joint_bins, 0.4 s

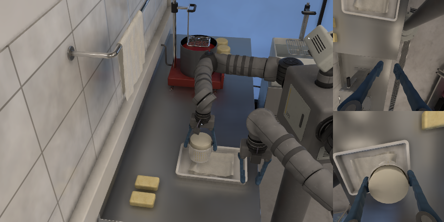R joints 87 32 -86 111 -130 113 -31, 462 -86 117, 2 0 -100, 96 -29 1, 114. L joints 115 62 -92 131 -109 121 -78, 360 250 254, 0 0 -100, -95 30 0, 33. Camera 731 1034 1168, -9 -80 -60, -99 12 -2

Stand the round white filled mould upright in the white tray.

115 126 128 152 116 129 153 185 128 128 128 128 128 128 128 68
